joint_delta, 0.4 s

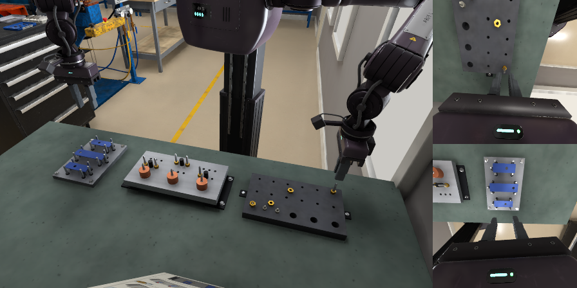R joints 119 62 -129 120 -72 5 124, 403 -282 183, 0 0 -100, 34 -94 0, 34. L joints 91 110 -114 125 -71 -14 26, 245 434 99, 0 0 -100, -97 -23 0, 16. Torso joints 836. Base. Camera 824 395 571, -69 -38 -61, -49 87 0

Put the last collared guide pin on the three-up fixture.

L475480458465571485472500 B500500500
